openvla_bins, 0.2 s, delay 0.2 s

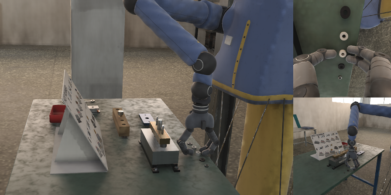R 199 221 1403, -2 96 29, 98 -4 20, 27, tips 0 -27 158, 15 22 160, -15 22 160. Base. Camera 604, 5 -96 -29

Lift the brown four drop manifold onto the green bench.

120 101 118 128 128 128 81 128 127 128 128 134 128 128 133 128 128 128 128
